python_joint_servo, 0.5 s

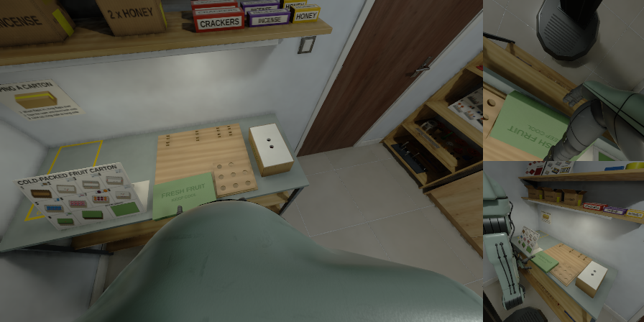R joints -72 -19 129 -31 -97 -111, 325 212 106, 94 -2 -35, -34 7 -94, 115, tips 19 -13 147, 31 126 149, 8 126 149, -13 49 80. Torso joints 682. Base. Head -12 57. Camera 98 -14 869, 53 -11 -84, -20 -98 0
arm.servo_j([-1.262, -0.326, 2.251, -0.537, -1.685, -1.945])
arm.gripper.move(0.115)
arm.move_thumb(0.019, -0.013, 0.147)
arm.move_index(0.031, 0.126, 0.149)
arm.move_middle(0.008, 0.126, 0.149)
arm.move_ring(-0.013, 0.049, 0.080)
torso.move(0.682)
base.move(0.000, 0.000, 0.000)
head.move(-0.203, 1.000)

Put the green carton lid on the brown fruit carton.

arm.servo_j([-1.239, -0.356, 2.116, -0.530, -1.523, -2.008])
arm.move_ring(-0.013, 0.049, 0.079)
head.move(-0.205, 0.999)
